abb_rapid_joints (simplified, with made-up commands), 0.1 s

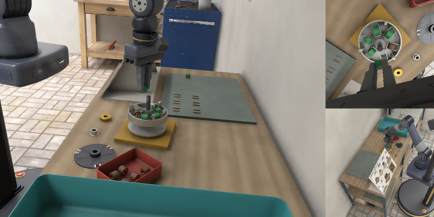R joints 8 47 81 0 52 15, 547 -69 140, 0 0 -100, -40 -92 0, 14. Torso joints 587. Base. Camera 796 -797 445, -22 87 -44, 96 28 7
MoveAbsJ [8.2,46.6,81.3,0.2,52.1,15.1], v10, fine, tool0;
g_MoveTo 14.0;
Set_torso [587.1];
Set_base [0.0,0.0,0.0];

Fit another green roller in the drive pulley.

MoveAbsJ [8.8,48.2,81.9,0.0,49.9,15.5], v150, fine, tool0;
g_MoveTo 0.0;
